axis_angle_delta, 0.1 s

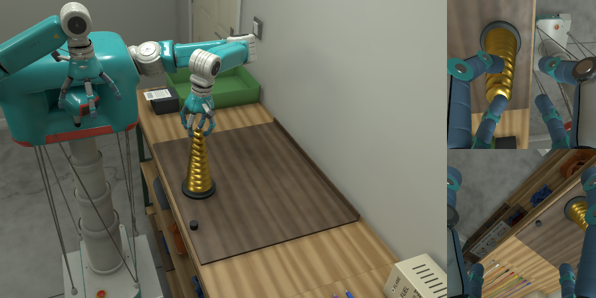R 351 51 451, 0 0 -100, 0 100 0, 126, tips 0 -73 123, 72 0 123, 0 72 123, -72 0 123. L 368 337 312, -3 -12 -99, 71 -70 6, 47, tips 0 30 123, 30 0 123, 0 -30 123, -30 0 124. Base. Camera 1346 36 998, -75 30 -60, 35 94 3

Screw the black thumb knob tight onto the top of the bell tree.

right position: 0.0 0.0 0.0; thumb: 0.0 0.0 0.0; middle: 0.0 0.0 0.0
left position: 3.9 -1.8 0.0; gripper: 4.6; thumb: 0.0 0.0 0.0; index: 0.1 0.0 0.0; middle: 0.0 0.0 0.0; ring: 0.0 0.0 0.0
base: 0.0 0.0 0.0
